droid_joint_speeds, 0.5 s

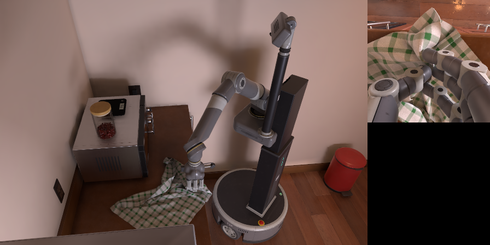R joints -79 46 17 75 -34 72 -57, 69 661 1000, 1 -1 -100, -70 71 -1, 0, tips 0 -8 176, 30 -1 176, 0 14 181, -30 -2 175. Torso joints 807. Camera -479 1373 2166, 50 -58 -64, -77 -64 -1

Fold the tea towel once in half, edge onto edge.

[0.02, -0.05, 0.03, 0.07, 0.02, -0.03, -0.03, 1.00, 0.000, 0.000, 0.000, 0.000, 0.000, 0.000, 0.000, 0.000, 0.000, 0.000, 0.000, 0.000, 0.000]
